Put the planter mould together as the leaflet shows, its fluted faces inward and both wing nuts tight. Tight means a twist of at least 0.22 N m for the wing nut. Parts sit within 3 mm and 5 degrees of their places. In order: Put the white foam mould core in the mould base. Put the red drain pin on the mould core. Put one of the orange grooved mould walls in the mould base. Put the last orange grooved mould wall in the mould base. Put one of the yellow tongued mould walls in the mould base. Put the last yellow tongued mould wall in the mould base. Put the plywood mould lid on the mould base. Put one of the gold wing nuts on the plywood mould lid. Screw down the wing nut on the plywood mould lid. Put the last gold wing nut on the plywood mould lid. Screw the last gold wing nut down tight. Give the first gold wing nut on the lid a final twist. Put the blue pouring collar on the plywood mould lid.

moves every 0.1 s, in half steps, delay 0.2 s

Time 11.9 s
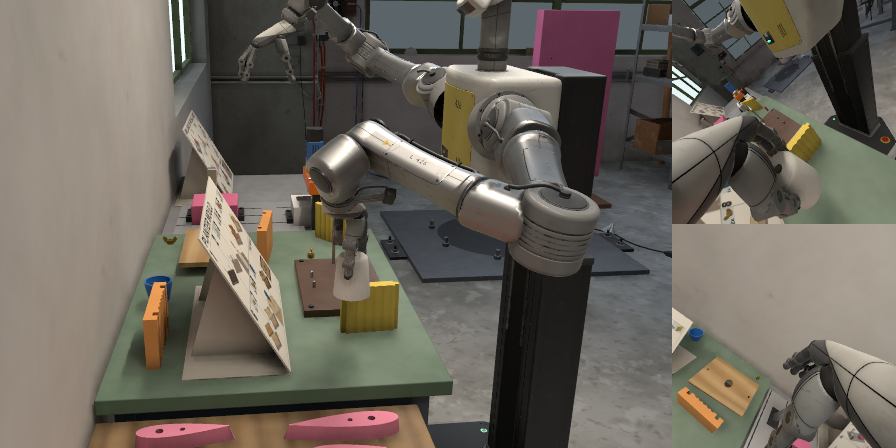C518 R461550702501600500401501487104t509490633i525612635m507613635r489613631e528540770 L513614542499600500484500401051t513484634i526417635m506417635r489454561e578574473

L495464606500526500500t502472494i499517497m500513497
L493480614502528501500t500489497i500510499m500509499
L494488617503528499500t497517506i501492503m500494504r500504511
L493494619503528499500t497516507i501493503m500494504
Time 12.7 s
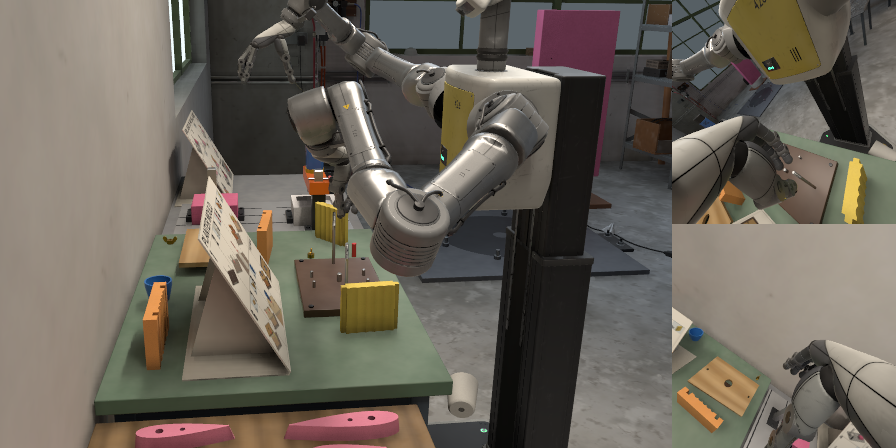C518 R461550702501600500401501487104t509490633i525612635m507613635r489613631e528540770 L509600586500600499450499414020t516467634i525430635m506430635r489457571e532582493

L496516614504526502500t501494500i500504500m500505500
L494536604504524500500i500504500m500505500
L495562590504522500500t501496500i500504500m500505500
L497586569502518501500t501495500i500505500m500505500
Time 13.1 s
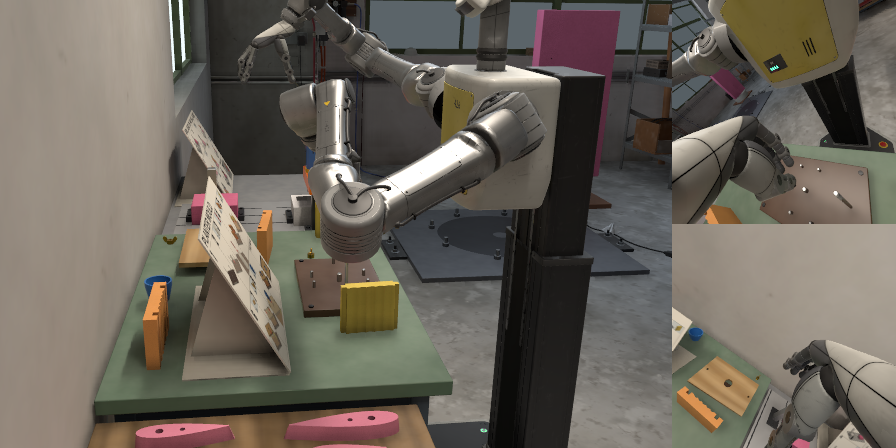C518 R461550703501600500401501487104t509490633i525612635m507613635r489613631e528540770 L508602607500600499436499424009t517460634i526434635m506436635r489457571e512586514

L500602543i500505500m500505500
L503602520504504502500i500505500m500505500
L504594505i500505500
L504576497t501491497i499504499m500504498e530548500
